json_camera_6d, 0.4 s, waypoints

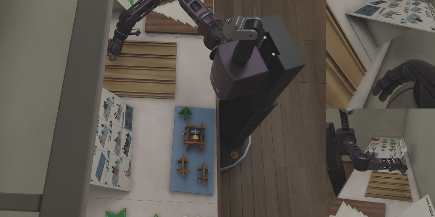R -249 -260 1554, -48 28 83, -13 91 -39, 19, tips 12 23 104, 20 55 105, 5 55 105, -8 34 56, -18 32 50. Base. Camera 1485, 0 -37 -93
{"arm": {"position": [-0.249, -0.260, 1.554], "rotation": [0.867, 0.295, 0.402, -0.131, 0.913, -0.387], "gripper": 0.019, "thumb": [0.012, 0.023, 0.104], "index": [0.020, 0.055, 0.105], "middle": [0.005, 0.055, 0.105], "ring": [-0.008, 0.034, 0.056], "little": [-0.018, 0.032, 0.050]}, "base": [0.000, 0.000, 0.000]}

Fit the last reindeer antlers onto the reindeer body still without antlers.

{"arm": {"position": [-0.275, -0.369, 1.643], "rotation": [0.857, 0.223, 0.464, -0.041, 0.928, -0.370], "gripper": 0.019, "thumb": [0.012, 0.023, 0.104], "index": [0.020, 0.056, 0.106], "middle": [0.005, 0.055, 0.105], "ring": [-0.008, 0.034, 0.056], "little": [-0.018, 0.032, 0.050]}, "base": [0.000, 0.000, 0.000]}
